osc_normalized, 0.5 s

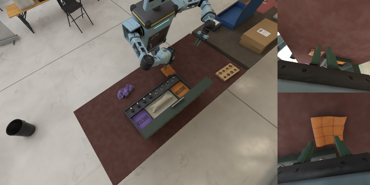R 318 -61 901, 0 -3 -100, 1 100 -3, 58. L 345 316 970, 0 -50 -87, 100 0 0, 16. Base. Camera 887 -754 2036, -40 21 -89, 60 79 -9

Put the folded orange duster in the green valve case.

[-0.015, -0.157, -0.047, 0.086, 0.002, 0.000, -0.05, 0.000, 0.000, 0.000, 0.000, 0.000, 0.000, 0.71, 0.000, 0.000, 0.000]
